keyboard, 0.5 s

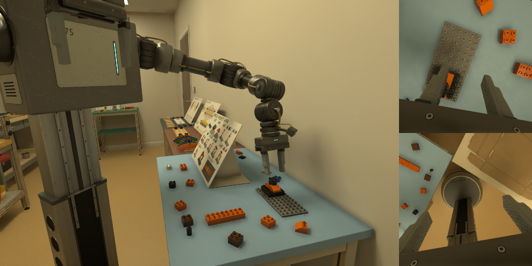R -183 -48 411, 0 100 0, -54 0 -84, 110. L 255 309 701, 8 97 -22, -94 0 -34, 51. Camera 439, -1 23 97, 100 3 0

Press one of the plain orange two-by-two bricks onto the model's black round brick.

L> a41 f40 s83 i10 q10 j5
